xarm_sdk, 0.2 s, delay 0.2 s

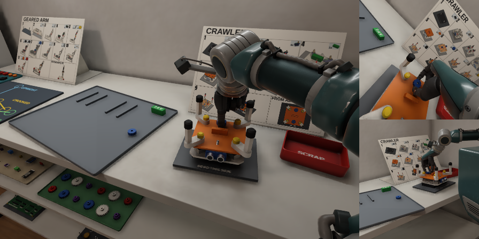R 593 17 79, 0 0 -100, 87 49 0, 10, tips 16 28 124, 15 64 125, 7 44 64, -9 41 57, -21 40 52. Camera 171 -230 377, 62 59 -53, 68 -73 -1
arm.set_servo_cartesian([592.7, 17.1, 78.9, -179.8, 0.0, 119.5])
arm.set_gripper_position(90)
arm.move_thumb(15.9, 28.5, 124.0)
arm.move_index(15.2, 63.6, 124.8)
arm.move_middle(7.0, 43.7, 64.3)
arm.move_ring(-9.4, 40.6, 57.4)
arm.move_little(-21.2, 40.1, 52.1)

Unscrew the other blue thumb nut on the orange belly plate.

arm.set_servo_cartesian([593.6, 17.6, 79.1, -180.2, 0.0, 161.0])
arm.set_gripper_position(0)
arm.move_thumb(15.0, 43.4, 120.0)
arm.move_index(17.4, 49.4, 120.2)
arm.move_middle(6.9, 44.2, 63.5)
arm.move_ring(-10.0, 43.2, 55.8)
arm.move_little(-21.4, 41.3, 51.0)
